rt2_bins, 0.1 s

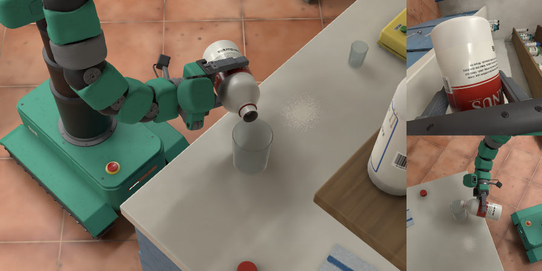R 625 28 119, 30 93 -23, -6 26 96, 79. Camera 1157 -602 1171, -39 38 -84, 72 70 -1

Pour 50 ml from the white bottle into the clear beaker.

0 128 128 128 128 128 128 96
